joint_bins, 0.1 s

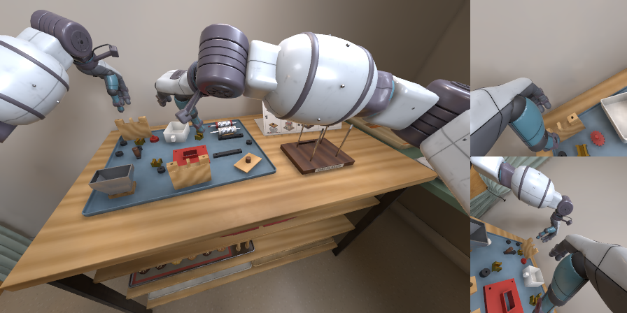R joints 128 34 -77 122 44 -64 40, 721 100 209, 53 9 -84, 53 74 41, 119, tips 21 -14 152, 30 130 154, 6 130 154. L joints 112 43 -47 79 50 -89 32, 940 377 172, 0 0 -100, -98 -19 0, 61, tips 21 -17 153, 29 -99 155, 6 -99 154. Torso joints 279. Camera 263 -9 400, 78 -8 -62, -11 -99 0

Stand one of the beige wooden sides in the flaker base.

131 125 126 128 137 118 143 255 128 128 128 128 128 128 128 128 128 128 128 128 128 128 128 128 130 128 128 128 128 128 128 128 128 128 129
